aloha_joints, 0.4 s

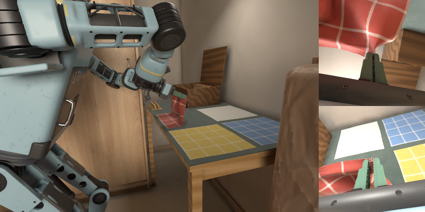R joints 119 -6 -120 99 -150 87 -57, 539 70 914, 89 0 -46, 0 -100 0, 8. L joints 65 49 -63 128 -1 -75 73, 540 210 913, 88 0 -47, 0 100 -1, 2. Torso joints 424. Base. Camera 245 -676 1073, 22 94 -24, 97 -24 -6
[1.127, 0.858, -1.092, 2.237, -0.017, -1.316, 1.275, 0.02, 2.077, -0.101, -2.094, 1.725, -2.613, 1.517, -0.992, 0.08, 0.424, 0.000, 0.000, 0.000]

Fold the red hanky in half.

[1.063, 0.889, -1.106, 2.302, -0.115, -1.321, 1.310, 0.00, 2.059, -0.128, -2.114, 1.777, -2.645, 1.596, -0.933, 0.04, 0.424, 0.000, 0.000, 0.000]
